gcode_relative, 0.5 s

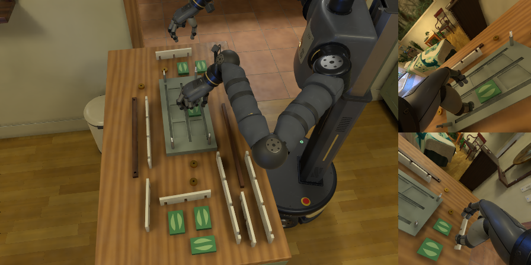R 573 -55 153, 0 0 -100, 96 28 0, 48, tips 15 15 124, 24 78 125, 6 78 125, -10 41 65, -22 39 60. L 490 244 91, 0 0 -100, -96 -27 0, 48, tips 15 -15 124, 24 -78 125, 6 -79 125, -10 -40 66, -22 -39 59. Base. Camera 365 1006 930, 9 -61 -79, -99 -14 0

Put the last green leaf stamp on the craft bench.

T1 G91 G1 X0.0 Y0.0 Z0.0 A0.0 B0.0 C0.0 S47.9
T2 G91 G1 X8.4 Y-35.2 Z-22.6 A0.1 B0.1 C0.1 S48.6
